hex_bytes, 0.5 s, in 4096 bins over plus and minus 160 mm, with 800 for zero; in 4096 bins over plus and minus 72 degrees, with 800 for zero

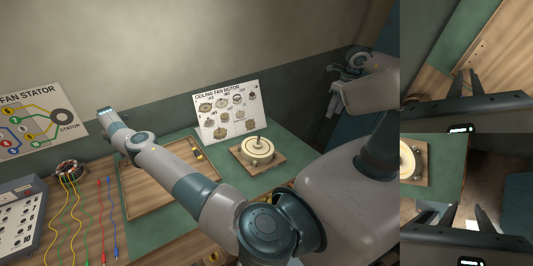R 590 552 758, 0 100 0, 90 0 43, 52. L -449 703 703, 0 100 0, 94 0 -34, 22. Base. Camera 775, -5 63 77, 100 8 0

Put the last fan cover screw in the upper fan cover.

80080080080080080098B7C57D8867800800800D4B800800800
